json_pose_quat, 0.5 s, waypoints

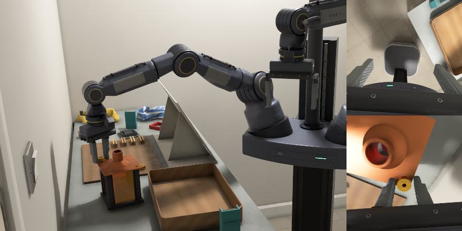R 521 -602 146, 0 0 -100, 93 -37 0, 33. L 446 2 354, 0 0 -100, 0 -100 0, 110. Base. Camera 1642 215 700, -86 -41 -30, -42 91 -6
{"right": {"position": [0.521, -0.602, 0.146], "rotation": [0.000, 0.827, 0.562, -0.001], "gripper": 0.033}, "left": {"position": [0.446, 0.002, 0.354], "rotation": [0.001, -1.000, 0.000, 0.001], "gripper": 0.110}, "base": [0.000, 0.000, 0.000]}

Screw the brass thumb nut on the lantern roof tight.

{"right": {"position": [0.520, -0.602, 0.145], "rotation": [0.000, 0.374, 0.927, -0.001]}, "left": {"rotation": [0.001, -1.000, 0.000, 0.000]}}
